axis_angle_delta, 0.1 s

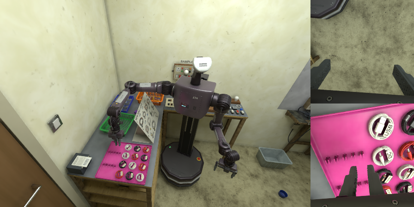R 547 -415 902, 18 15 -97, -28 95 9, 17. L 324 368 780, 0 0 -100, 0 100 0, 110. Base. Camera 1045 167 1818, -72 -37 -59, -46 89 0

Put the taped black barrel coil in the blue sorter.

right position: 4.1 4.8 0.0; rotation: -0.26 0.95 0.18 2.8
left position: 0.0 0.0 0.0; rotation: -0.85 -0.52 -0.10 0.1
base: 0.0 0.0 0.0
